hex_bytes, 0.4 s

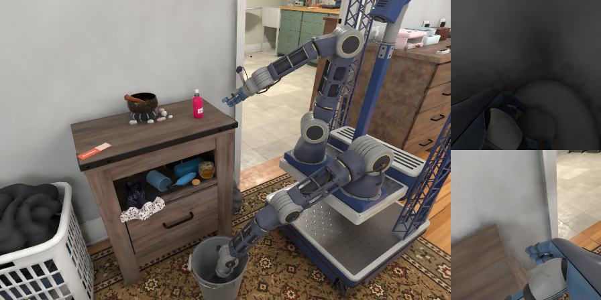R 2 439 1116, -85 52 -5, 19 40 90, 81, tips 13 -10 103, 18 89 104, 3 90 105, -11 90 102. L -32 1154 688, 24 92 32, 76 -38 53, 36, tips 13 -6 105, 13 -71 105, 5 -38 53, -8 -36 48. Camera 1205, 0 53 85, 100 0 0

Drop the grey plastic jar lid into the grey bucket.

7FA7FD7FD8008008000008008008008008008008008008008008008008028008008008008008327F28F580B7F271E80E800800800800800800
